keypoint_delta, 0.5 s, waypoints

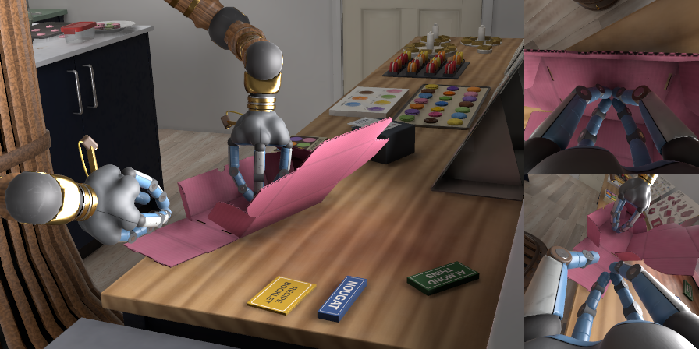R -211 507 1245, 52 40 75, 73 24 -64, 33, tips 0 -44 179, 10 -2 181, -2 9 180, -16 0 180. L -37 582 1492, -9 98 -16, 0 16 99, 9, tips 0 14 179, 14 0 179, 0 -14 179, -14 0 179. Base. Camera 1411, -2 34 94, 100 5 0

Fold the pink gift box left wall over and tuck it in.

R500499500515507487483496515t500510500i496502498m502497498r510500499 L500501500499498496499500505t500500500i500500500m500500500r500500500 B500500500
